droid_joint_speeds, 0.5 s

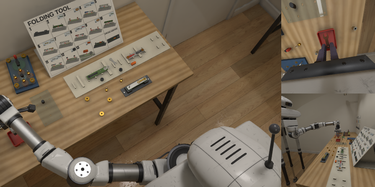R joints -70 102 94 54 77 94 -79, 729 448 948, 0 -1 -100, -100 -9 0, 13. Torso joints 583. Base. Camera 193 325 2143, 32 -30 -90, -52 -85 10

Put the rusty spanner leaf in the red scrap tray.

[0.06, -0.12, 0.06, -0.20, 0.06, -0.08, 0.15, 0.92, 0.000, 0.000, 0.000, 0.000]
